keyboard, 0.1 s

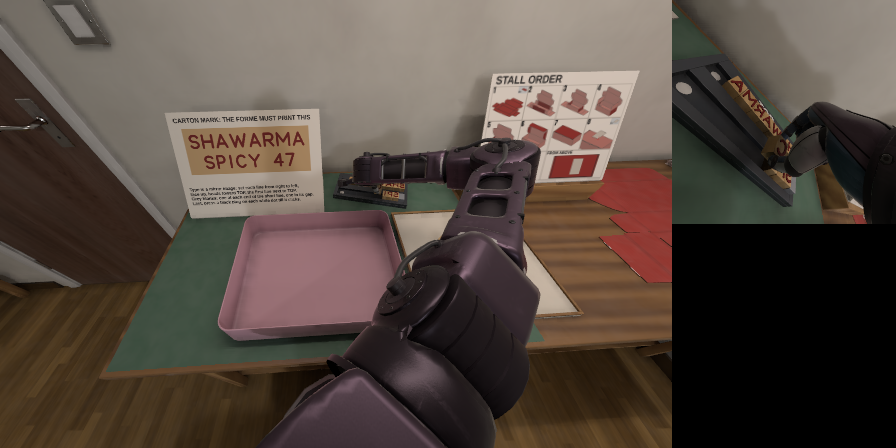R 136 466 570, 32 94 16, 21 -23 95, 13, tips 13 22 104, 13 56 105, 6 37 53, -8 34 48, -18 34 43. Base. Head -49 49. Camera 523, 0 75 66, 100 0 0

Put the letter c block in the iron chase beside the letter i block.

> f6 x13
